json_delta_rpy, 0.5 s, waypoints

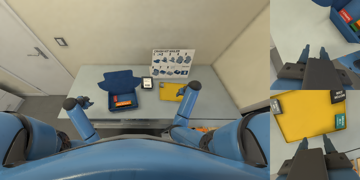R 482 -409 102, 21 -8 -97, -17 -98 5, 54. L 407 370 130, 46 0 -89, -57 -77 -30, 38. Base. Head 0 58. Camera 99 0 808, 53 0 -85, 0 -100 0

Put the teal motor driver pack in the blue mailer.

{"right": {"position": {"x": 19.6, "y": -123.4, "z": -25.6}, "rotation": {"roll": 3.1, "pitch": 9.7, "yaw": -2.7}}, "left": {"position": {"x": 0.2, "y": -0.2, "z": 0.0}}, "base": {"forward": 0.1, "left": -0.2, "turn_left": 0.0}}
